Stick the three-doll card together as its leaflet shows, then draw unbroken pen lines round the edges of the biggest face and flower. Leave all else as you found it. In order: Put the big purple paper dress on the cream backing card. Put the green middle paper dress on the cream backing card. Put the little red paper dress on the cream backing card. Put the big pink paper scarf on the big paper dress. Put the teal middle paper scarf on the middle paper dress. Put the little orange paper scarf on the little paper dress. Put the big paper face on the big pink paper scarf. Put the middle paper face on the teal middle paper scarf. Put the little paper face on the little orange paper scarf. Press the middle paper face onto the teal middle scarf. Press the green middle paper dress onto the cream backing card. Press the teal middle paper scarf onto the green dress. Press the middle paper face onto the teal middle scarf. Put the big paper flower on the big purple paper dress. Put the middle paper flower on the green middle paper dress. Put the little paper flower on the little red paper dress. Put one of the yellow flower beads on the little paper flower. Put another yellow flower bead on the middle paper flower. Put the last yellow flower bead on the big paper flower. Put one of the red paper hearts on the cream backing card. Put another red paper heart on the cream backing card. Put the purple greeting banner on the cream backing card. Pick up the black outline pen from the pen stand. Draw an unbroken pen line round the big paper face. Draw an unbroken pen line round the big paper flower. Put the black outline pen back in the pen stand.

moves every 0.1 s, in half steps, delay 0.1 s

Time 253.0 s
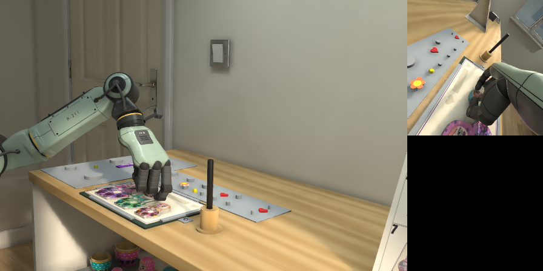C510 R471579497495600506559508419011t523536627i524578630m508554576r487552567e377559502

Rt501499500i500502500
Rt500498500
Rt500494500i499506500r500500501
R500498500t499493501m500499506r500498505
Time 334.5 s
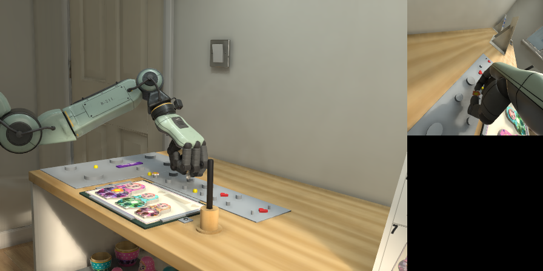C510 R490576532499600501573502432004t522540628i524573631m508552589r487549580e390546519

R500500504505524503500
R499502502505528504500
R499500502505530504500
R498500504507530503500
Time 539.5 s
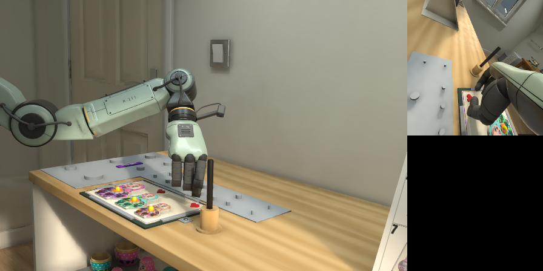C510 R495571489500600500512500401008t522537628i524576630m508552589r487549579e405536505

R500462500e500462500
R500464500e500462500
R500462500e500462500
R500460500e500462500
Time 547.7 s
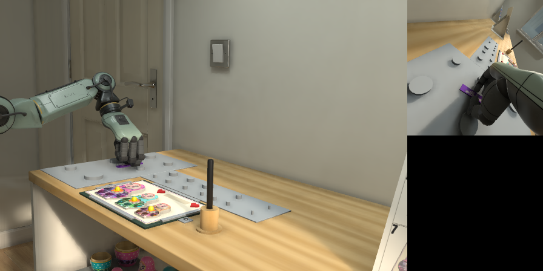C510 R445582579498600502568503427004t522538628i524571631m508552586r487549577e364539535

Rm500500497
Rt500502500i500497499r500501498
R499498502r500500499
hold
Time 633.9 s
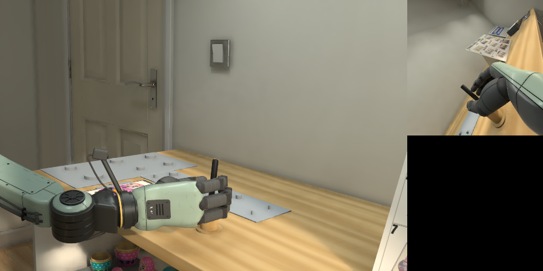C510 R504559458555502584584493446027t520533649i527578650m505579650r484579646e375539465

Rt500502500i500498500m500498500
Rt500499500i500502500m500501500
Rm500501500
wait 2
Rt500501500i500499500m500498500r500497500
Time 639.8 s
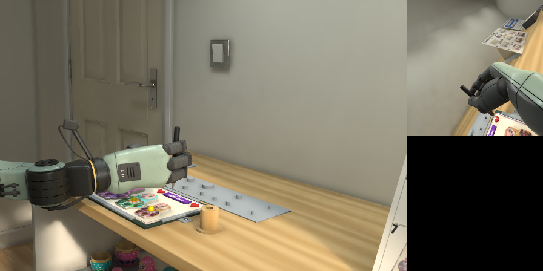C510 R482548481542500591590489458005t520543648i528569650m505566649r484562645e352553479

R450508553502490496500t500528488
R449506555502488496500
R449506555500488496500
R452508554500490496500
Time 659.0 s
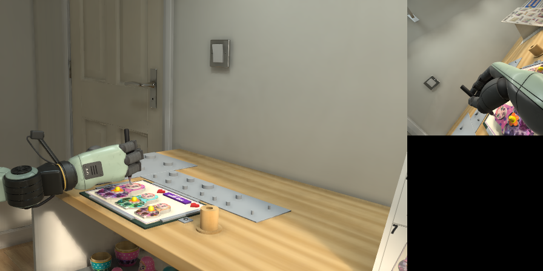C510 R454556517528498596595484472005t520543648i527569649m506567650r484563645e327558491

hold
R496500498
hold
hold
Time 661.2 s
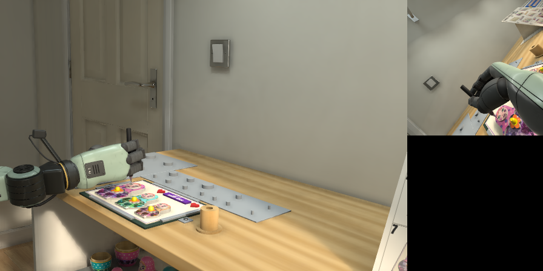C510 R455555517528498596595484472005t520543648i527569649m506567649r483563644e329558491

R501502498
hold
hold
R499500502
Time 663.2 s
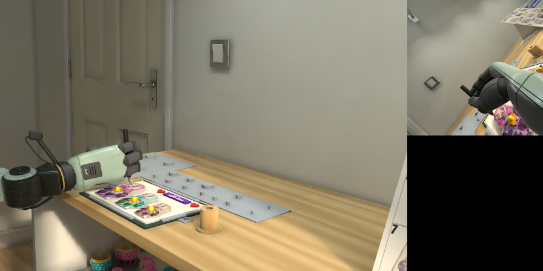C510 R453556516528498596595484472005t520543648i527569649m506567650r483563644e327558491

R499500497
hold
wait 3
R499500497
hold
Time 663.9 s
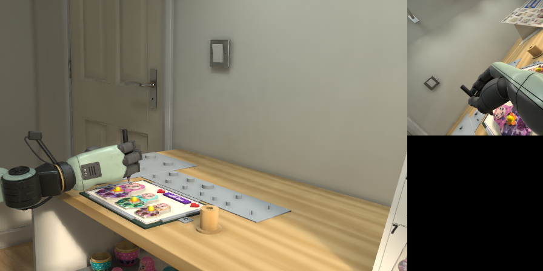C510 R453556515528498596595484472005t520543648i527569649m506567649r483563644e327558491

R499500497
R499500497
hold
R498500499
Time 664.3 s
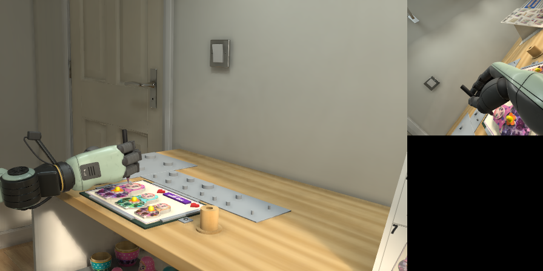C510 R453556515528498596595484472005t520543648i527569649m506567649r483563644e327558491

R497500496
hold
R499500497
hold
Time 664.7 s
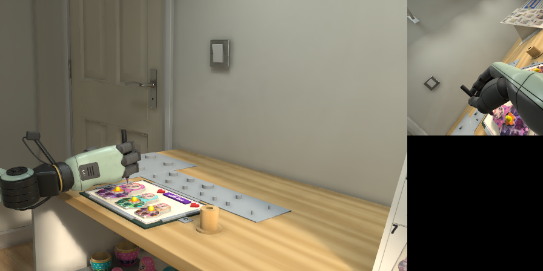C510 R452556514528498596595484472005t520543648i527569649m506567649r483563644e327558491

R499500497
hold
R499500497
R499500497
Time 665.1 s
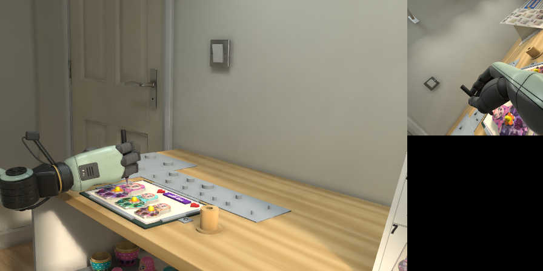C510 R452556514528498596595484472005t520543648i527569649m506567649r483563644e327558491

R499500497
hold
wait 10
R502500501
Rt500527489m500491496r501499500
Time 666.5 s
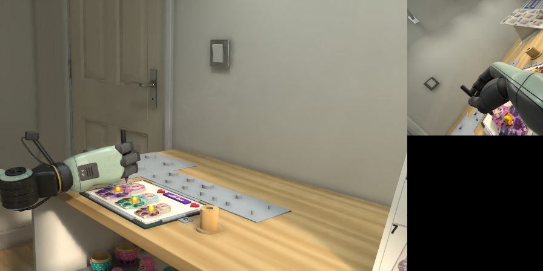C510 R452556513528498596595484472005t520543648i527569649m506567649r483563644e327558491

R501500503
R501500503
R501500503
hold
hold
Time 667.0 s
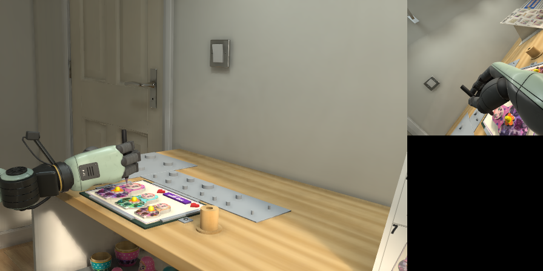C510 R453556514528498596595484472005t519543648i526569649m505567649r484563645e327558491

R501500503
R500500504
hold
R498500504
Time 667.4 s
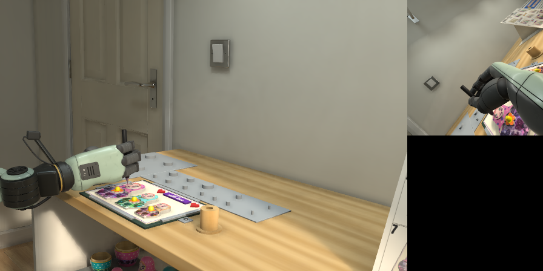C510 R453556514528498596595484472005t519543648i526569649m505567650r484563645e327558491

R500500504
hold
R502500501
R504500502
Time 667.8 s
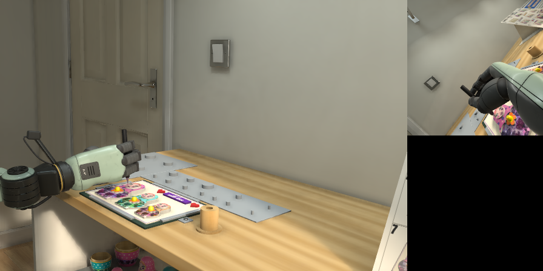C510 R453556515528498596595484472005t519543648i526569649m505567650r484563645e327558491

R503500504
R503500504
hold
hold
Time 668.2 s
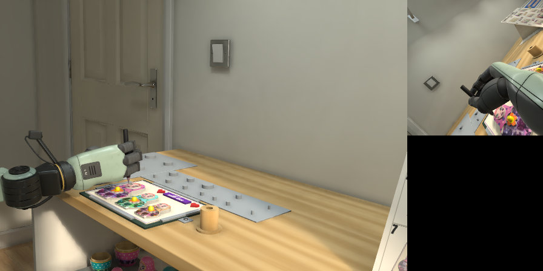C510 R453556515528498596595484472005t519543648i526569649m505567650r484563645e327558491

hold
R498500499
hold
R497500501
R496500500
R496500498
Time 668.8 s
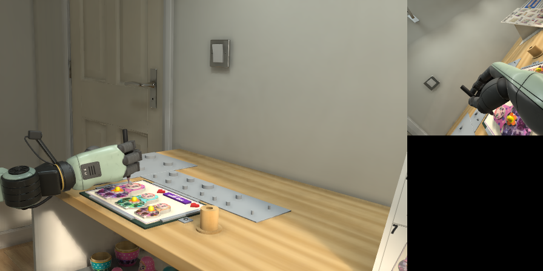C510 R453556515528498596595484472005t519543648i526569649m505567650r484564645e327558491

hold
R499502497
hold
R499500497
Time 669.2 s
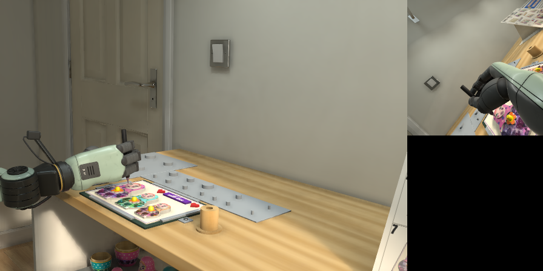C510 R452556515528498596595484472005t519543648i526569649m505567650r484564645e327558491

R499500497
R499500497
R499500497
hold
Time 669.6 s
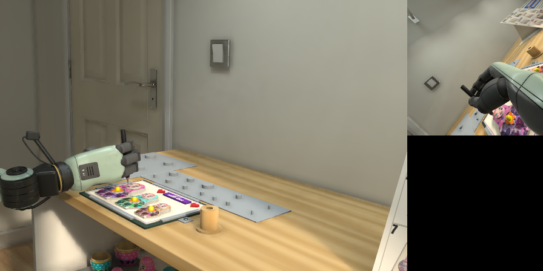C510 R452556514528498596595484472005t519543648i526569649m505567650r484564645e327558491

hold
hold
R498500499
hold
R496500498
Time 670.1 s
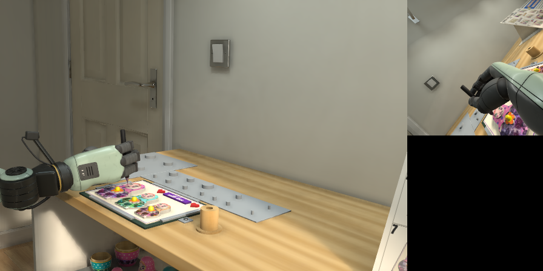C510 R452556514528498596595484472005t519543648i526569649m505567650r484564645e326558491

hold
R498500499
R499500497
hold
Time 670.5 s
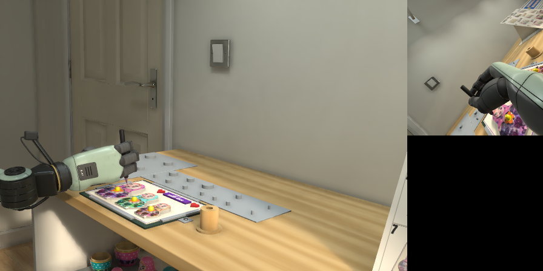C510 R451556514528498596595484472005t519543648i526569649m505567650r484564645e326558491

R499500497
R499500497
R499500497
hold
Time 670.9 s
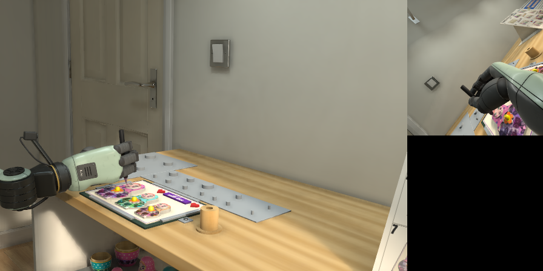C510 R451556513528498596595484472005t519543648i526569649m505567650r484564645e326558491

R499500497
hold
R499500497
R499500497
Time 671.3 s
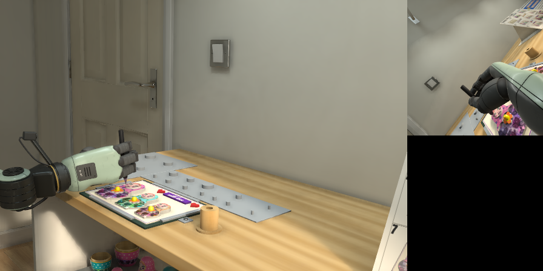C510 R451556513528498596595484472005t519543648i526569649m505567650r484564645e326558491

R502500496
R501500498
hold
hold
R500500500
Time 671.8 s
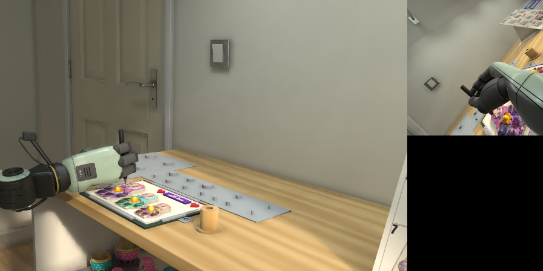C510 R451556512528498596595484472005t519543648i526569649m505567650r484564645e326558491

R501500498
R503500499
R503500499
hold
R503500499
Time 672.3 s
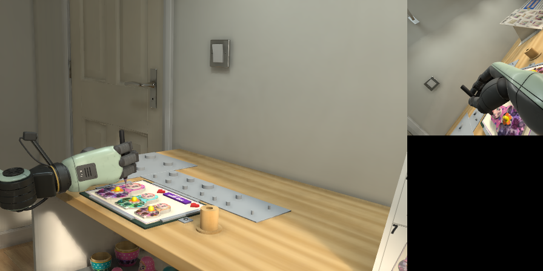C510 R452556512528498596595484472005t519543648i526569649m505567650r484564645e327558491

hold
hold
R500498500
R500496500t502526490
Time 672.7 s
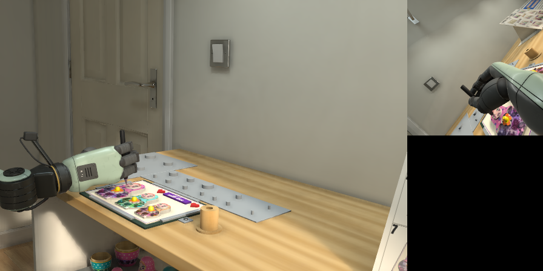C510 R452556512528498596595484472005t519543648i526569649m505567650r484564645e327558491

R500494500
hold
R500498500
R500498500
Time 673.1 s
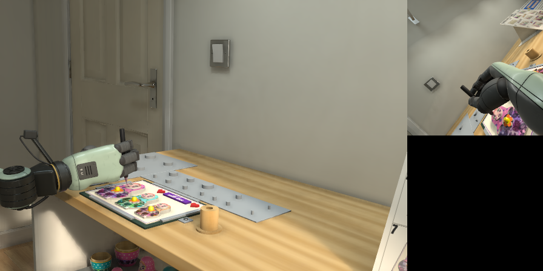C510 R452555512528498596595484472005t519543648i526569649m505567650r484564645e327558491

hold
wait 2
R498498499
R496498498497500501500
R491496496496500503500
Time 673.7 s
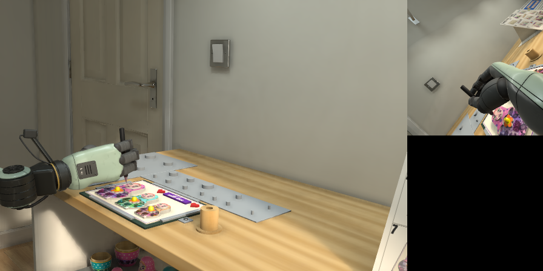C510 R452554512528499596595484472005t519543648i526569649m505567650r484564645e327558491

R487494494496500505500
R485494490493500505500
R482494487493500505500
R483496485493500505500
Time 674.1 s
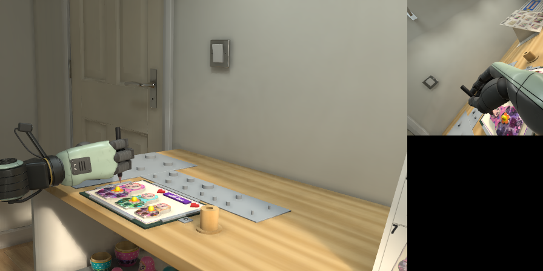C510 R448553510528504596595486473005t519543648i526569649m505567650r484564645e324558492

R485502484494500504500
R489506486496500503500
R494506488496500503500
R500504491
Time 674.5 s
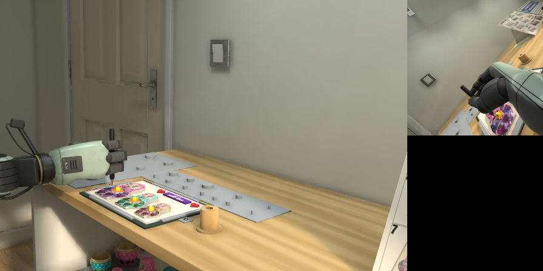C510 R446554506528508596596488473005t519543648i526569649m505567650r484564645e322558493

R503504495
R504504497
R501504498
hold
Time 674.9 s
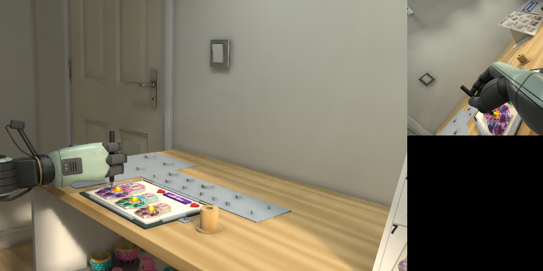C510 R446555506528509596596488473005t519543648i526569649m505567650r484564645e323558492

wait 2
R500502500
hold
R500502500
R500504500
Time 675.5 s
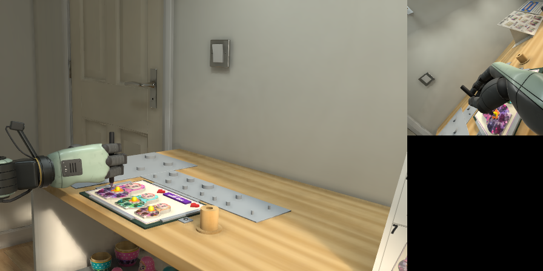C510 R446556505528509596596488473005t519543648i526569649m505567650r484564645e323558492

hold
hold
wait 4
R503500499
hold
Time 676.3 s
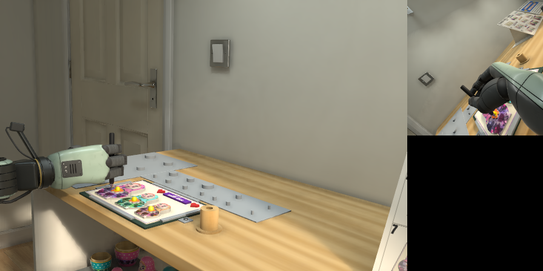C510 R446556505528509596596488473005t519543648i526569649m505567650r484564645e323558492

R501500498
R501500498
R503500499
R503500499
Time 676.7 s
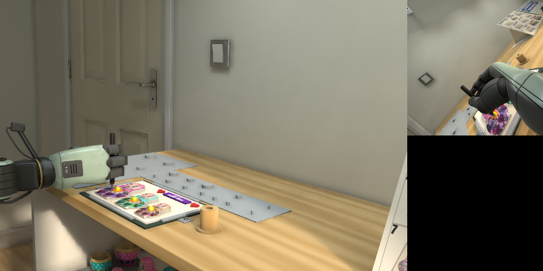C510 R447556505528509596596488473005t519543648i526569649m505567650r484564645e324558492

R503500499
R503500499
R503500499
R502500501
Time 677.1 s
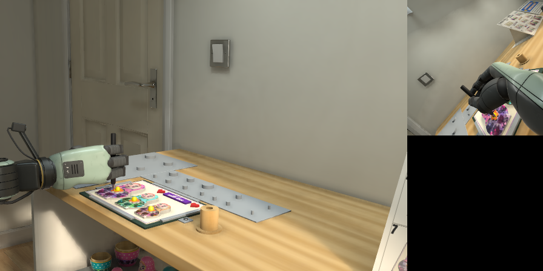C510 R447556505528509596596488473005t519543648i526569649m505567650r484564645e324558492

R502500501
hold
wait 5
R503500499
hold
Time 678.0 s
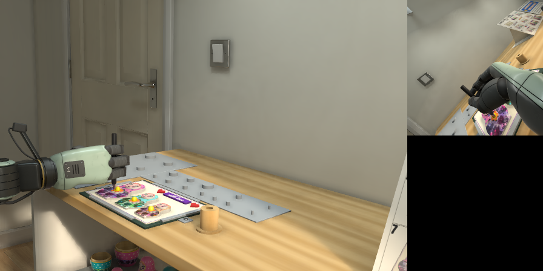C510 R448556505528509596596488473005t519543648i526569649m505567650r484564645e325558492

R503500499
hold
R503500499
hold
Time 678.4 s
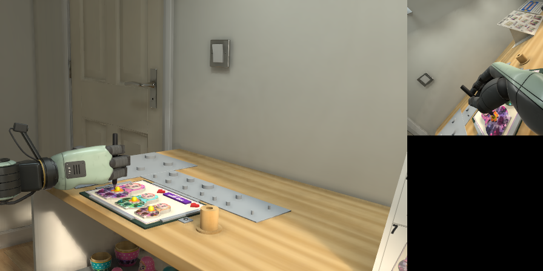C510 R448556505528509596596488473005t519543648i526569649m505567650r484563645e325558491

hold
R501500498m501490495
hold
R501500498
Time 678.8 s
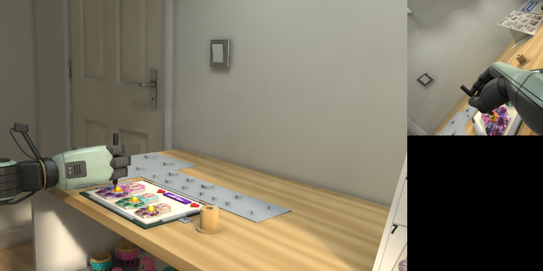C510 R449556504528509596596488473005t519543648i526569649m505567650r484563645e326558491

hold
R501500498
hold
hold
hold
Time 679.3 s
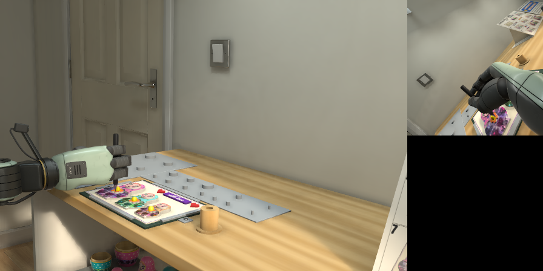C510 R449556504528509596596488473005t519543648i526569649m505567650r484563645e326558491

R498500499
hold
R501500498
hold
R501500498
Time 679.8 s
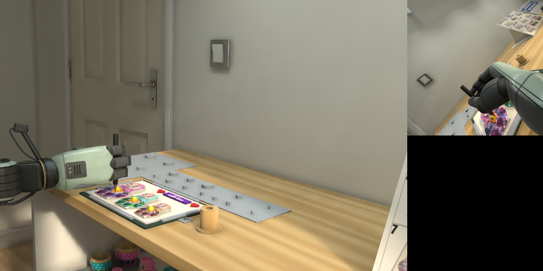C510 R449556504528509596596488473005t519543648i526569649m505567650r484563645e326558491

R501500498
R501500498
R501500498
R503500499
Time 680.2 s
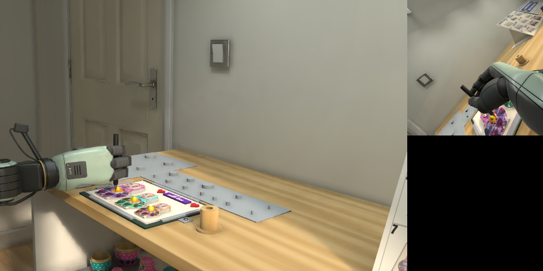C510 R449556503528509596596488473005t519543648i526569649m505567650r484563645e326558491

hold
R502500501
R502500501
R502500501
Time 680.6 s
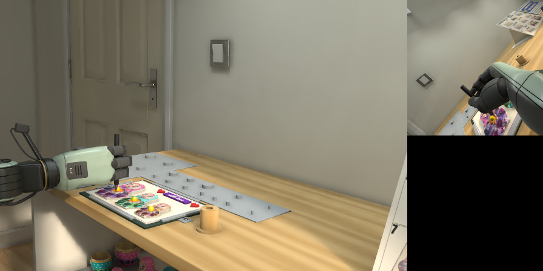C510 R450556503528509596596488473005t519543648i526569649m505567650r484563645e327558491

R504500502
hold
R502500501
R502500501
hold
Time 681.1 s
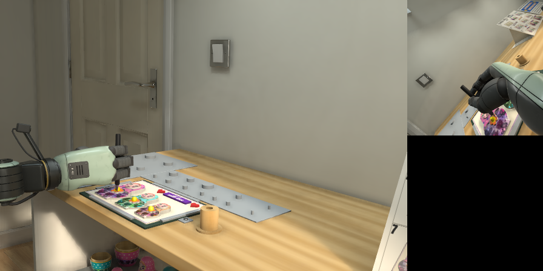C510 R450556504528509596596488473005t519543648i526569649m505566650r484563645e327558490

R502498501
hold
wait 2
R498502499
hold
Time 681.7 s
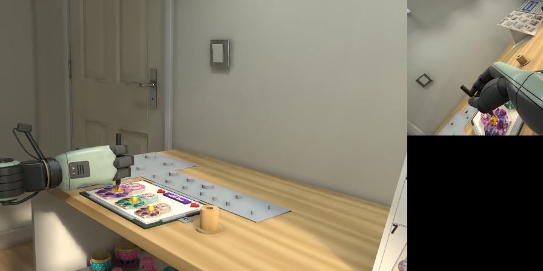C510 R450556504528509596596488473005t519543648i526569649m505566650r484563645e327558490

R498500499
R498500499
hold
R498500499
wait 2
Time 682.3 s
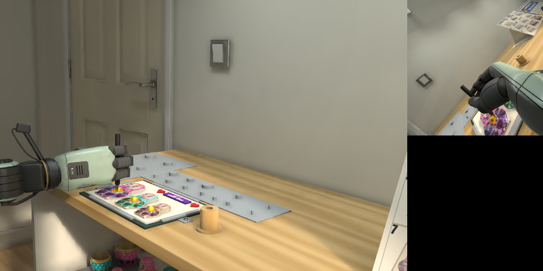C510 R450556504528509596596488473005t519543648i526569649m505566650r484563645e327558491

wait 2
R502500501
hold
R502500501
R502500501
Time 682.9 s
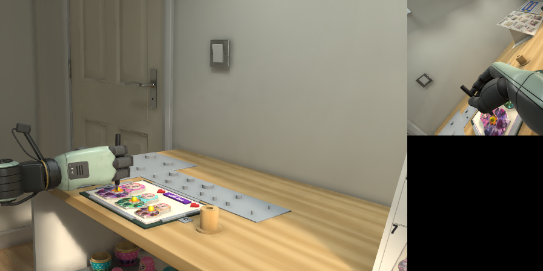C510 R450556504528509596596488473005t519543648i526569649m505566650r484563645e327558490

R502500501
R502500501
R501500503
hold
hold
